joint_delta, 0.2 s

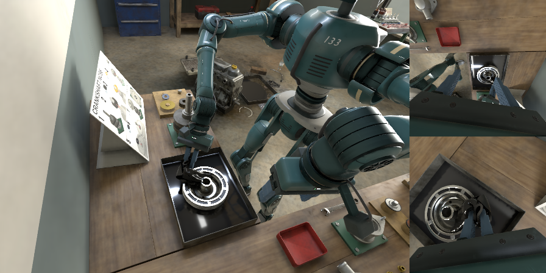R joints 90 6 -123 71 -97 34 36, 579 39 93, 37 31 -88, 63 -77 0, 12. L joints 109 48 -103 65 -68 98 82, 536 347 333, -9 -19 -98, 91 -42 0, 76. Torso joints 458. Base. Camera 819 443 699, -42 -58 -70, -86 49 11

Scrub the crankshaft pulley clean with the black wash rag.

R490502540411638609318495 L499499500497500500499500 B500500500
